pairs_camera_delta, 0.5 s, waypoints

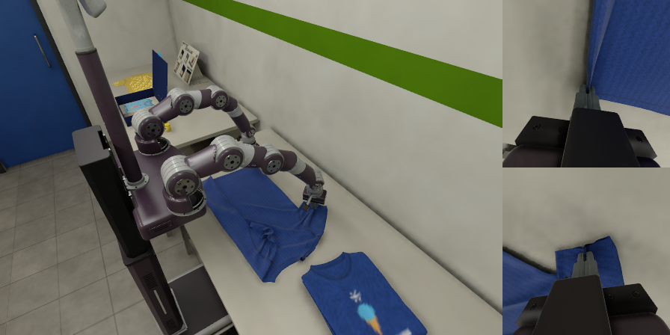R 294 176 1369, 17 57 80, 92 21 -34, 3. L 6 -21 1638, 11 75 65, -85 41 -33, 4. Base. Camera 1034, -5 -78 -63

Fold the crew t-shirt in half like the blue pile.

R: position x=+8 y=-12 z=+8 rotation rx=+3.6 ry=+1.7 rz=-0.3 grip=-3 | L: position x=+18 y=-15 z=+14 rotation rx=+1.2 ry=+1.0 rz=-1.3 grip=-4 | base forward=+1 left=+0 turn_left=+0.0
